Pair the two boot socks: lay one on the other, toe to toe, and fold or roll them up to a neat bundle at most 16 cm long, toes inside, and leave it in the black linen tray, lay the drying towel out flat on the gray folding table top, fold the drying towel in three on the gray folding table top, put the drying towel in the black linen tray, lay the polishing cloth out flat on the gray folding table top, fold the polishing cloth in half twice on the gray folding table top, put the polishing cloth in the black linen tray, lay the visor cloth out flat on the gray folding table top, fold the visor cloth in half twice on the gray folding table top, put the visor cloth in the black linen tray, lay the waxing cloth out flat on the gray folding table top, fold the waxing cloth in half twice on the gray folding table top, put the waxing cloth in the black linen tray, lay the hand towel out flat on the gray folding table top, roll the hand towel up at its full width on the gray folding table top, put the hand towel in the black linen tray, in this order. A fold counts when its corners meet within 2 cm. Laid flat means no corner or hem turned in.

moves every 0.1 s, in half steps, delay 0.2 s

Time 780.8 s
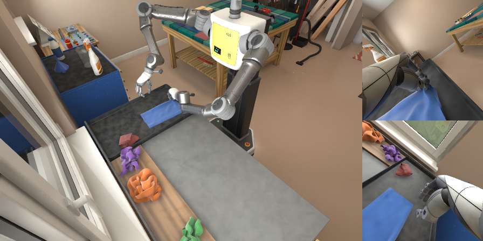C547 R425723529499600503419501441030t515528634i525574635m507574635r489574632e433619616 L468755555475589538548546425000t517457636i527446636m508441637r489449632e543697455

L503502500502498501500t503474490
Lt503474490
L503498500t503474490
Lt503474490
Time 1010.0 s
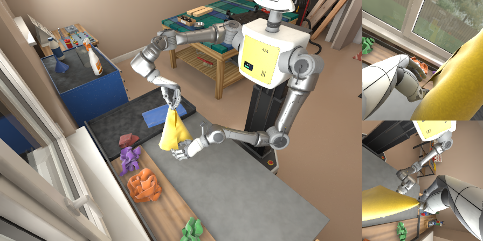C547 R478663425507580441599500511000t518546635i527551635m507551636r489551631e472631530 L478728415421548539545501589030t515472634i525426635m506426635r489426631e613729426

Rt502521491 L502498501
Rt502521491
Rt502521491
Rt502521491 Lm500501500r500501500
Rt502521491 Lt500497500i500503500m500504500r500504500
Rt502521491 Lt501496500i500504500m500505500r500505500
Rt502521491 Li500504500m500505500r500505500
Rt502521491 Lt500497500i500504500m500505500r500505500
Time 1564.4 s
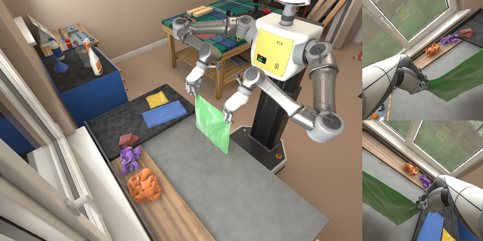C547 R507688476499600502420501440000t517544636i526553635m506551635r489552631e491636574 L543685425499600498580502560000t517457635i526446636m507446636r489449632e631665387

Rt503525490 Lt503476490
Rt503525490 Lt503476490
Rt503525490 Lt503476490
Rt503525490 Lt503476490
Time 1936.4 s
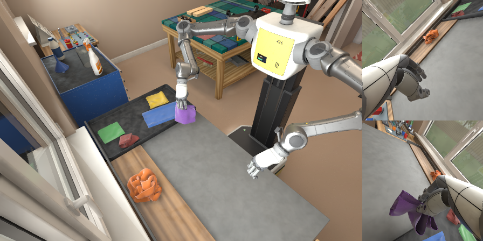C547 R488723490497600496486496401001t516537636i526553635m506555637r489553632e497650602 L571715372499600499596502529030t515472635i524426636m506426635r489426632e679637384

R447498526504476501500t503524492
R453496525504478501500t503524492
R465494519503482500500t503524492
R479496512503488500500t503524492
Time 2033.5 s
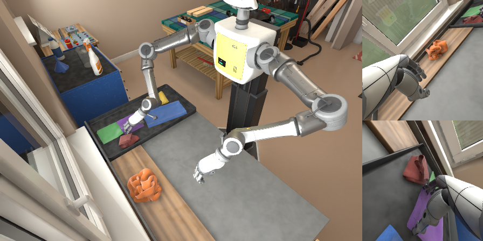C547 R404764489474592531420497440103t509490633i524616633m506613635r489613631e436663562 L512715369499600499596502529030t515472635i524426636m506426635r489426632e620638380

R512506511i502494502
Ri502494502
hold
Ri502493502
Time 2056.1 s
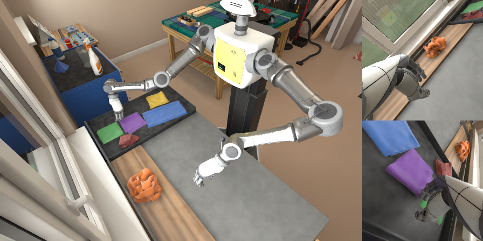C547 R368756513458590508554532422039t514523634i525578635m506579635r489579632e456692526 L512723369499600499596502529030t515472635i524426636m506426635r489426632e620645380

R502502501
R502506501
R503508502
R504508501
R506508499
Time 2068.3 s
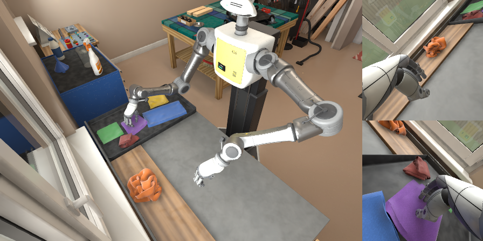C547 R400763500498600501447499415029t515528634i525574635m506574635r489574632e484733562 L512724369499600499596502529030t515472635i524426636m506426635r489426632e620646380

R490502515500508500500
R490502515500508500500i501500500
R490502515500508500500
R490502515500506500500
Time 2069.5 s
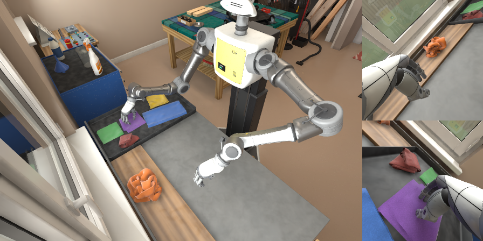C547 R394763506498600501434500425029t515528634i525573635m506574635r489574632e484733562 L512724369499600499596502529030t515472635i524426636m506426635r489426632e620646380

hold
Rt500498500m499500500
Ri501500500
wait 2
R499496504
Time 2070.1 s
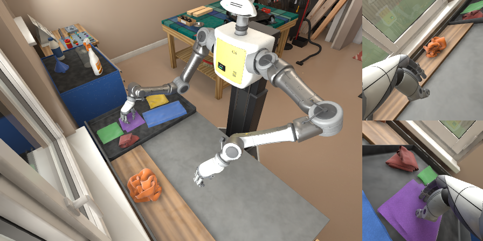C547 R393763507499600501432500426030t515528634i525574635m506573635r489574632e483733562 L512724368499600499596502529030t515472635i524426636m506426635r489426632e620646380

R499490504
R500482503t500499500
R502476501t500501500
R502474501
R502474501
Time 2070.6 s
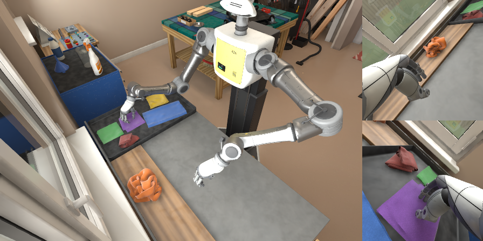C547 R392762508499600501432500426031t515526634i525574635m506573635r489574632e483733562 L511724369499600499596502529030t515472635i524426636m506426635r489426632e620646380

R500476500503504495500
R501476498507506493500
R501474496509508491500
R501474496510508490500
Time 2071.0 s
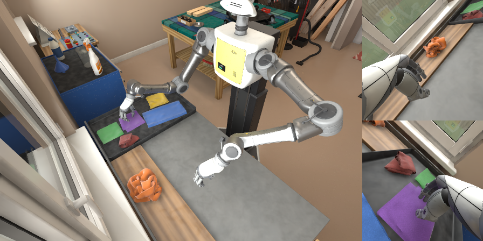C547 R393756507500600502432501427030t515527634i525574635m506573635r489574632e481732561 L512723369499600499596502529030t515472635i524426636m506426635r489426632e620646380

R502476494510508490500
R505476493509508491500
R505480493507506493500
R502484497506504495500
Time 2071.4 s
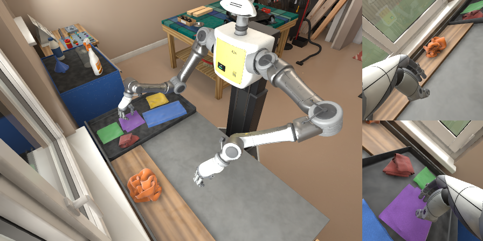C547 R393751506507599509428511432030t515527634i525574635m506573635r489574632e477728557 L511723369499600499596502529030t515472635i524426636m506426635r489426632e620646380

hold
R502498501
hold
hold
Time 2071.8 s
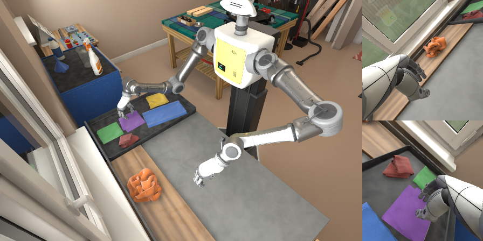C547 R394748505511599513426517435030t515527634i525574635m506573635r489574632e475726555 L512724368499600499596502529030t515472635i524426636m506426635r489426632e620645380

R500498503
Re480490535
Re463482574
Re453472592
Re451462590
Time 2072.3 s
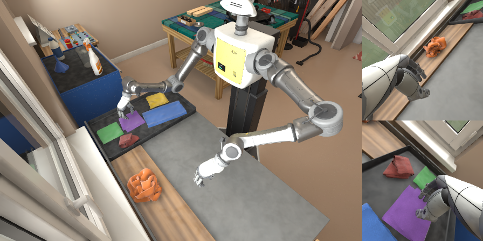C547 R394748505511599513426517435030t515527634i525574635m506573635r489574632e474726557 L512724368499600499596502529030t515472635i524426636m506426635r489426632e620645380

R500498503e449450586
Re448440581
Re448432574
Re450426565
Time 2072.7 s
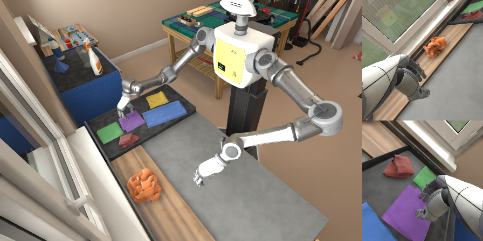C547 R394748505510598514426517435030t515527634i525574635m506574635r489574632e464718576 L511723369499600499596502529030t515472635i524426636m506426635r489426632e620645380

Re451420556
Re452414544
Re456410535
Re458410525
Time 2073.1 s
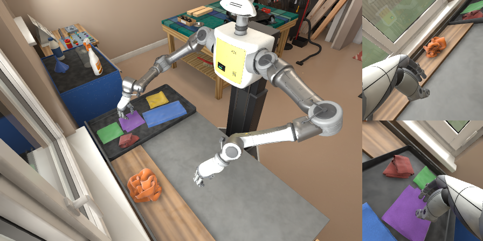C547 R394748505510598514426517435030t515527634i525574635m506573635r489574632e453703590 L511723369499600499596502529030t515472635i524426636m506426635r489426632e620645380

Re462410515
R502498504e471428507
hold
hold
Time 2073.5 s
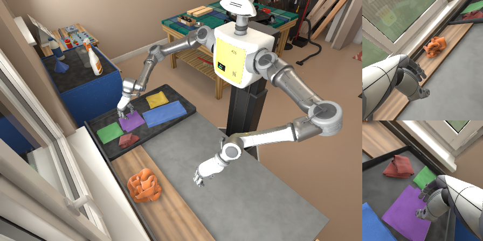C547 R394748505511599514426517435030t515527634i525574635m506573635r489574632e444684596 L511723369499600499596502529030t515472635i524426636m506426635r489426632e620645380

hold
R503500495500502503500t500499500i499501500m500501500r500501500
R508500489501502506500t499496500i499504500m500505500r500504500
R511502481503502510500t499493500i500508500m500508500r500508500
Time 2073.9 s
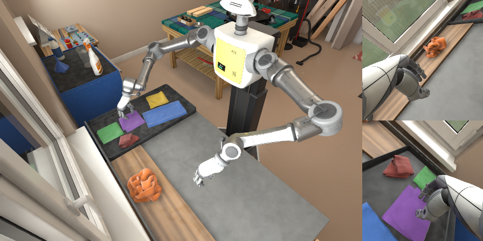C547 R394748505511599513426517435030t515527634i525574635m506574635r489574632e443680597 L511723369499600499596502529030t515472635i524426636m506426635r489426632e620645380

R512506476506502512500t498490500i500510500m500510500r500510500
R513508475507502515500t498489500i500511500m500511500r500511500
R513510478507504515500t498489499i500511500m500511500r500511500
R512512479505504513500t498489499i500511500m500511500r500511500
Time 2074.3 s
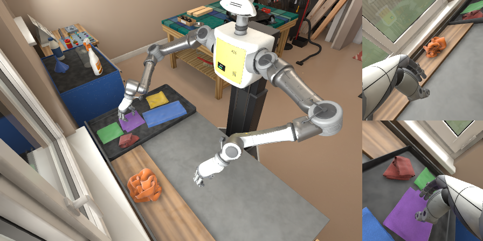C547 R395750501504599516424513437047t513519634i525583635m506583635r489584632e443682594 L511723369499600499596502529030t515472635i524426636m506426635r489426632e620645380

R514514480505502513500
R513514485506502516500
R513516485506504516500
R514518488507504517500
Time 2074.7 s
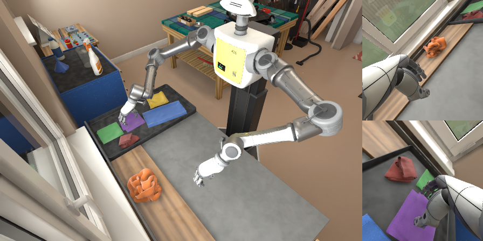C547 R397753496494598520421508439071t512507634i525595635m506595635r489596632e444687589 L511723369499600499596502529030t515472635i524426636m506426635r489426632e620645380

R514520488507504517500e503520471
R511522488507504517500
R509524491509504516500
R509522494508502513500
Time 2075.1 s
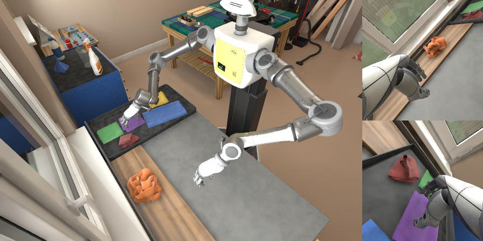C547 R399757494483595525419501442073t511506634i525595635m506595635r489596632e445692584 L511724369499600499596502529030t515472635i524426636m506426635r489426632e620645380

R507514497505502511500
R503506500
R500500503500500503500
hold
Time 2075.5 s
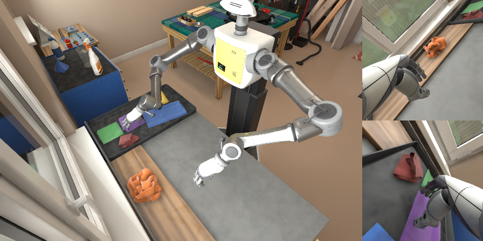C547 R400761492475592530418496443073t511506634i525595635m506595635r489596632e447696580 L511723369499600499596502529030t515472635i524426636m506426635r489426632e620645380

hold
hold
R497504500500502500500
R494508501500504500500
R496510502
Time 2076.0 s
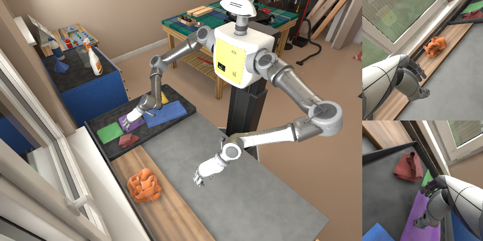C547 R400761492474592530418496443073t511506634i525595635m506595635r489596632e447697580 L511723369499600499596502529030t515472635i524426636m506426635r489426632e620645380

R499508502
R499504502
hold
hold
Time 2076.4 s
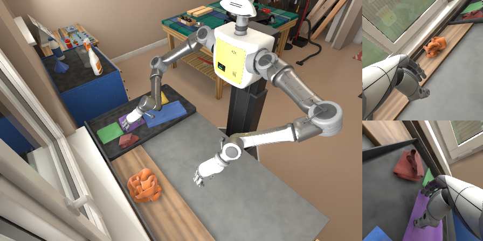C547 R399763492475592531417496445073t511506634i525595635m506595635r489596632e447698578 L511723369499600499596502529030t515472635i524426636m506426635r489426632e620646380

hold
R502500501
R502502501
R500504503
R500504503
R500506503
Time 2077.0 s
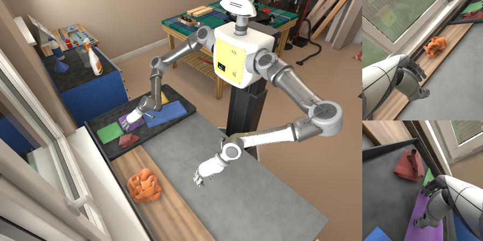C547 R399764492475592530417496444073t511506634i525595635m506595635r489596632e448698578 L511723369499600499596502529030t515472635i524426636m506426635r489426632e620645380

hold
Rt500500501
hold
Ri501501500
hold
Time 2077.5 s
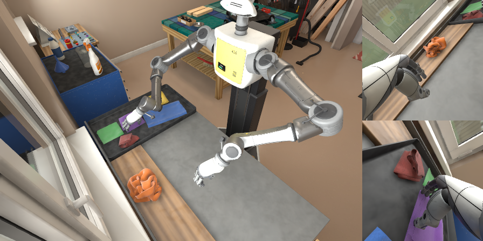C547 R399764492474592530417495444073t511506634i524595635m506595635r489596632e448698578 L512723369498600499596502529030t515472635i524426636m506426635r489426632e620646380

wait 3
R502504504
R502504504501500498500t500499500i501499501r500499500
Ri500498500r500496500
Rr500494500
hold
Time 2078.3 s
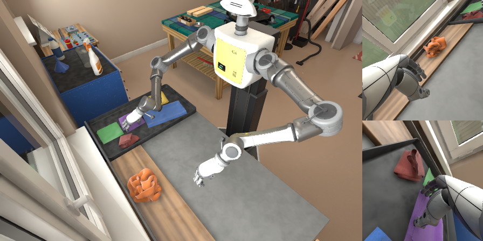C547 R399763492475592531417496444073t511506634i525596635m506595635r489596632e448698578 L512723369499600499596502529030t515472635i524426636m506426635r489426632e620646380

hold
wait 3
R503506507t500498500i501500501m500501500r500502500
R507506507t499492500i500504501m500508500r500510501
R510504510t498486499i501512501m500515500r500515500
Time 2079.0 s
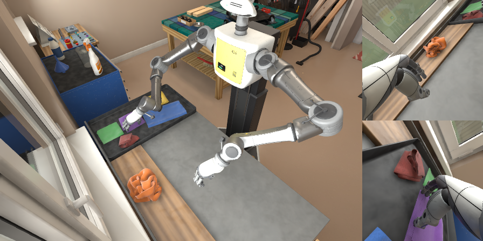C547 R399764492475592531417496444073t511506634i524596635m506595635r489590632e448698578 L512723369499600499596502529030t515472635i524426636m506426635r489426632e620646380

R510504510t498486499i501514500m500515500r500519499
R510504510t498489498i501513498
R511504508t499494498i501509497r500508499
R510502507t500496499
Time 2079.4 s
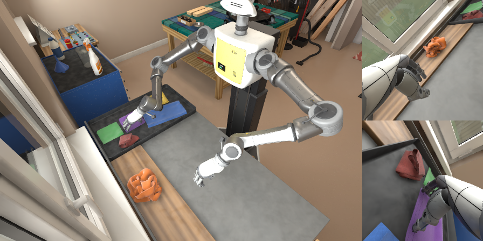C547 R401764493475592531417496444098t509493634i524607636m506609636r489605632e448699579 L512723369499600499596502529030t515472635i524426636m506426635r489426632e620646380

R507502505i501505498
Rt500499500
Rt500502501
hold
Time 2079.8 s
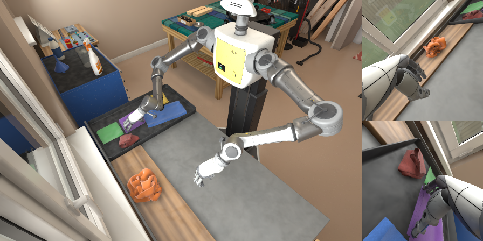C547 R402764494475592531417496444103t508487632i524613635m506612635r489613631e448699580 L511723369499600499596502529030t515472635i524426636m506426635r489426632e620646380

Rt500503501
hold
R500498503t500502501i502502499
R502492501t500502501
R502486501t500502501
R499480502t500501500
R499476502t500499500i499502499
